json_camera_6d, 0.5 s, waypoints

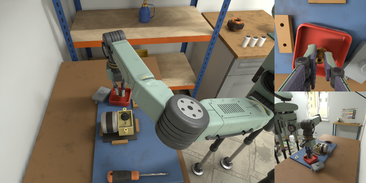R -76 -2 779, 0 69 73, -100 7 -6, 11. Camera 632, 0 -69 -73
{"arm": {"position": [-0.076, -0.002, 0.779], "rotation": [0.098, 0.724, -0.682, -0.995, 0.075, -0.064], "gripper": 0.011}}

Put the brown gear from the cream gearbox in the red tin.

{"arm": {"position": [-0.076, 0.010, 0.792], "rotation": [0.098, 0.725, -0.681, -0.995, 0.074, -0.065], "gripper": 0.025}}
